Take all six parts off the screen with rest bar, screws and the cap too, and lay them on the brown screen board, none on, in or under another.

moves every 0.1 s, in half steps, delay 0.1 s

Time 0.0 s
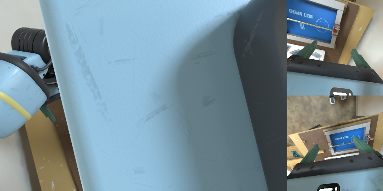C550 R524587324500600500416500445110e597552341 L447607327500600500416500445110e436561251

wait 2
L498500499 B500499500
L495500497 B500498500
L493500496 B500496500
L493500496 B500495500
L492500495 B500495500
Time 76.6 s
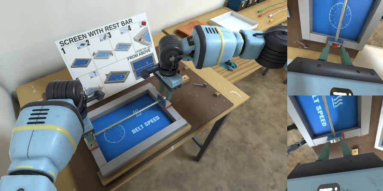C550 R520639366500600500447500585034e597579360 L451639322500600500553500415034e461576246

R501520498 L500518500e501500503
R498522499 L500518500
R497524501 L502522501
R499518502 L501518503
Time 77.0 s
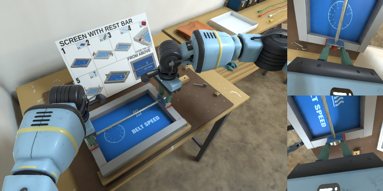C550 R520644365500600500447500585034e597581360 L451643322501600500553500415034e461577246

R501516503 L502514501
R501510503 L500508500
hold
hold
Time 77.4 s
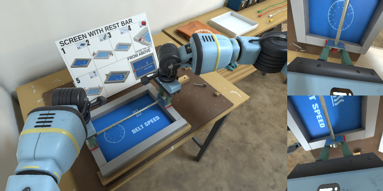C550 R520646366500600500447500585034e596583360 L451646322500600500553500415034e461578247

hold
R500500500500498500465 L500500500500500500466
hold
R500500500500500500500
hold
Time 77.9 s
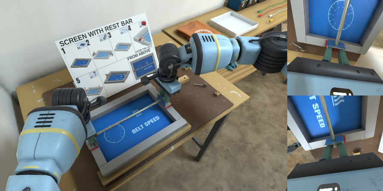C550 R520646366500600500447500585019e596583360 L451646322500600500553500415019e461578247

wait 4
L498500499
L497502498
L495502497
L493502496
L492502495
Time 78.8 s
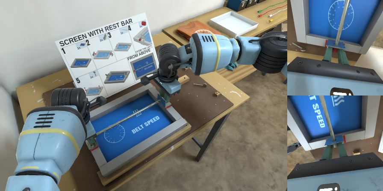C550 R520646366500600500447500585019e596583359 L451646322501600500553500415019e461578247

L490502494
L489502491
L494500494
L498500496
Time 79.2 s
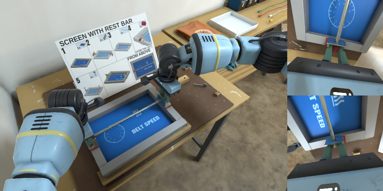C550 R520646366500600500447500585019e596583360 L449646321501600500553500416019e461578246

hold
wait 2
L493502496
L486502491
L483502489
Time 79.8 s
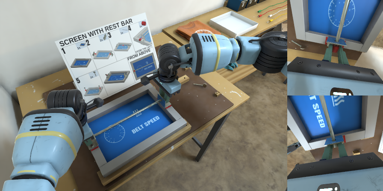C550 R520646366500600500447500585019e596583360 L449646320500600500553500415019e460578245

L484502492
L477500495
L470500495
L469502497
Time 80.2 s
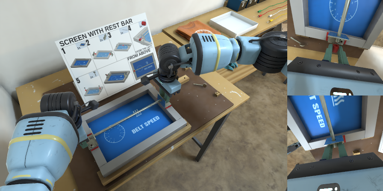C550 R520646366500600500447500585019e596583360 L445646319501600500553500415019e460579244

L471506498
L473506502
L474506507
L476508511
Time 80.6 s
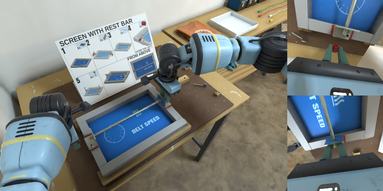C550 R520646366500600500447500585019e596583360 L438647318501600500553500415019e461580245

L477514514
L477524518
L476532520
L478536519
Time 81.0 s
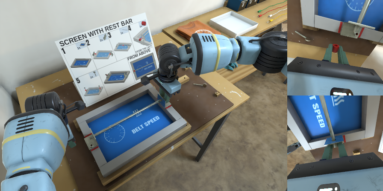C550 R520646366500600500447500585019e596583360 L433650321501600500553500415019e462582251

L479534518
L483532515
L490528512
L493526507
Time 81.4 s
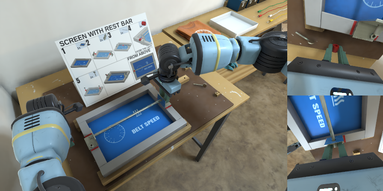C550 R520646366500600500447500585019e596583360 L429658325501600500553499415019e466587259

L495522504
L498522503
L501520503
L499512502
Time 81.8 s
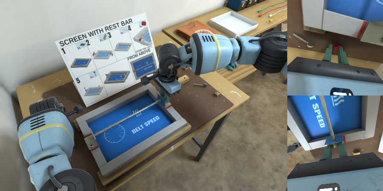C550 R520646366500600500447500585019e596583360 L428663326501600500553500415019e468590263

hold
hold
hold
L500510500
L500512500
